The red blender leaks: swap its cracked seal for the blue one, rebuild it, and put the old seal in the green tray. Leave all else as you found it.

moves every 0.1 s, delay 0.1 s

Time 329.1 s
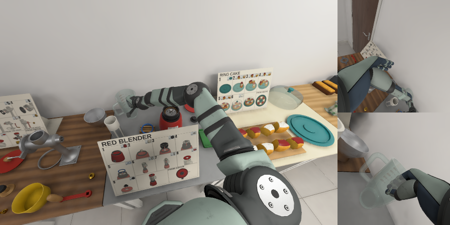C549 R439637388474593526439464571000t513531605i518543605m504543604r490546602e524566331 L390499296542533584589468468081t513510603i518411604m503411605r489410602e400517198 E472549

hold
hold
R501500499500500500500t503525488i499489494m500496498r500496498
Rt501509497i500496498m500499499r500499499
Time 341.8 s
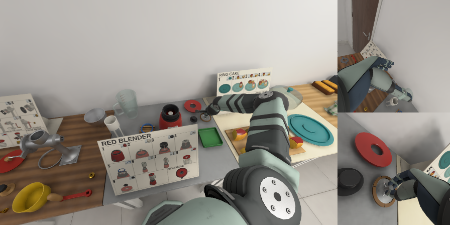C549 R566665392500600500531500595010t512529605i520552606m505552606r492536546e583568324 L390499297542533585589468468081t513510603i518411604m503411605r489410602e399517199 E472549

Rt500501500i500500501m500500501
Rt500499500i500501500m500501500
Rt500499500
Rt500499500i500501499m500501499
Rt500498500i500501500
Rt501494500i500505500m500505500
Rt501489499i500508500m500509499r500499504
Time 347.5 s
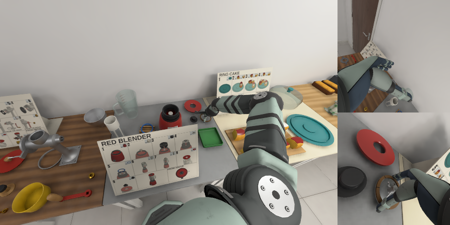C549 R566668392499600500532500595079t513493604i520584606m505584605r492534551e581570325 L390499297542533584589468468081t513510603i518411604m503411605r489410602e399517199 E472549

hold
Rr500501498
hold
hold
hold
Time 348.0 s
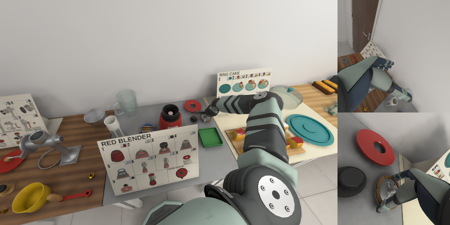C549 R566668392499600500532500595079t512492604i520583606m505584605r492535549e581570325 L390499297542533584589468468081t513510603i518411604m503411605r489410602e400517199 E472549

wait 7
R500496498e503501498
R500493498
R500488499
R500484500
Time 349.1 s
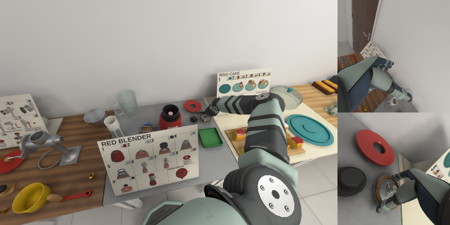C549 R566667392499600500532501595079t512492604i520583606m505584605r492535549e583569324 L390500297542533584589468468081t513510603i518411604m503411605r489410602e399517199 E472549

R500483500
R500484499
R500490499
R500496499t501505501m500497501
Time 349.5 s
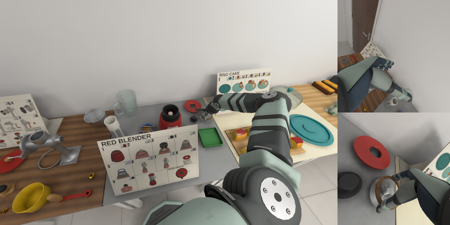C549 R566661392499600500532500595079t512492604i520583606m505584605r492535549e585567322 L390500297542533584589468468081t513510603i518411604m503411605r489410602e399517199 E472549

hold
hold
R500498496500496500500
R500498491500491500500
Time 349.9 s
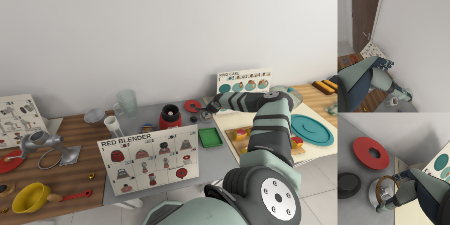C549 R566661392499600500532500595079t513492604i520583606m505584606r492535549e585567322 L390500297542533584589468468081t513510603i518411604m503411605r489410602e399517199 E472549

R501497485500486500500
R501496479500484499500
R501495475501483500500
R500495473500482500500
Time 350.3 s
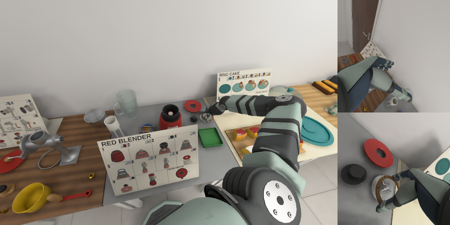C549 R566660386500600499514501599079t513492604i520583606m505584606r492535549e593567316 L390500297542533584589468468081t513510603i518411604m503411605r489410602e399517199 E472549

R500496472500482500500
R500496473500482500500
R500497472500482500500
R499497471500482500500
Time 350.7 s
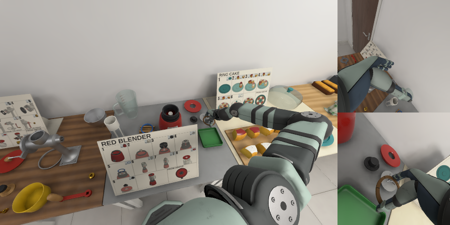C549 R565658374500600500485500599079t513492604i520583606m505584606r492535549e607575298 L390500297542533584589468468081t513510603i518411604m503411605r489410602e399517199 E472549

R500497471500482500500
R500497472500482500500
R500498473500483499500
R500500474500483499500
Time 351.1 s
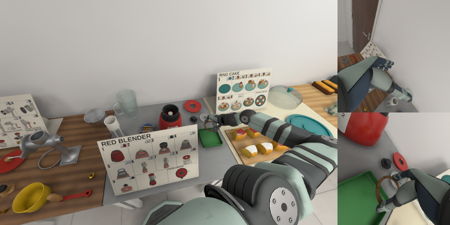C549 R565657362500600500459500591078t513492604i520583606m505584606r492535549e612583285 L389500297542533584589468468081t513510603i518411604m503411605r489410602e399517199 E472549

R500502475500482500500
R500503478500483500500
R500504484500486500500
R500505490500490500500
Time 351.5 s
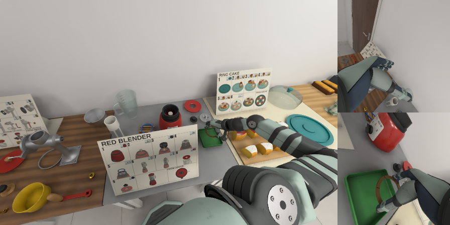C549 R565658353500600501438500578078t513492604i520583606m505584606r492535549e614584279 L389500297542533584589468468081t513510603i518411604m503411605r489410602e399517199 E472549

R500503495499495500500
hold
R500499499500500500500
hold
